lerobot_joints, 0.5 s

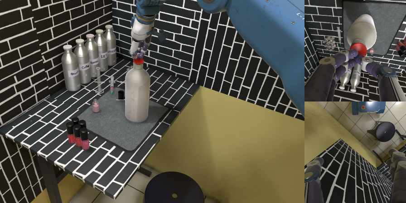R joints 158 0 92 0 -65 -90, 546 -226 444, 0 0 -100, 0 100 0, 126, tips 0 -75 146, 12 74 147, -12 74 147. L joints 115 12 47 -6 -49 -53, 758 358 280, 29 6 -96, -70 70 -17, 0, tips 0 9 145, 12 -3 146, -12 -4 147. Torso joints 842. Camera -39 563 703, 75 -26 -61, -28 -96 7
{"right_j1.pos": 157.7, "right_j2.pos": 0.0, "right_j3.pos": 92.1, "right_j4.pos": 0.0, "right_j5.pos": -64.8, "right_j6.pos": -90.0, "right_grip.pos": 100, "right_thumb_x.pos": 0.0, "right_thumb_y.pos": -74.9, "right_thumb_z.pos": 145.6, "right_index_x.pos": 11.5, "right_index_y.pos": 73.6, "right_index_z.pos": 146.7, "right_middle_x.pos": -11.5, "right_middle_y.pos": 73.6, "right_middle_z.pos": 146.7, "left_j1.pos": 114.9, "left_j2.pos": 12.4, "left_j3.pos": 47.1, "left_j4.pos": -6.1, "left_j5.pos": -49.5, "left_j6.pos": -52.6, "left_grip.pos": 0, "left_thumb_x.pos": 0.0, "left_thumb_y.pos": 8.8, "left_thumb_z.pos": 144.6, "left_index_x.pos": 11.5, "left_index_y.pos": -2.9, "left_index_z.pos": 145.8, "left_middle_x.pos": -11.5, "left_middle_y.pos": -4.3, "left_middle_z.pos": 146.8, "t1.pos": 842.1}

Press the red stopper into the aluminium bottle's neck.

{"right_j1.pos": 157.7, "right_j2.pos": 0.0, "right_j3.pos": 92.0, "right_j4.pos": 0.0, "right_j5.pos": -64.8, "right_j6.pos": -90.0, "right_grip.pos": 100, "right_thumb_x.pos": 0.0, "right_thumb_y.pos": -74.9, "right_thumb_z.pos": 145.6, "right_index_x.pos": 11.5, "right_index_y.pos": 73.6, "right_index_z.pos": 146.8, "right_middle_x.pos": -11.5, "right_middle_y.pos": 73.6, "right_middle_z.pos": 146.8, "left_j1.pos": 116.4, "left_j2.pos": 12.5, "left_j3.pos": 50.0, "left_j4.pos": -7.2, "left_j5.pos": -47.6, "left_j6.pos": -51.9, "left_grip.pos": 1, "left_thumb_x.pos": 0.0, "left_thumb_y.pos": 9.4, "left_thumb_z.pos": 145.2, "left_index_x.pos": 11.5, "left_index_y.pos": -14.9, "left_index_z.pos": 144.7, "left_middle_x.pos": -11.5, "left_middle_y.pos": -4.0, "left_middle_z.pos": 146.7, "t1.pos": 842.1}
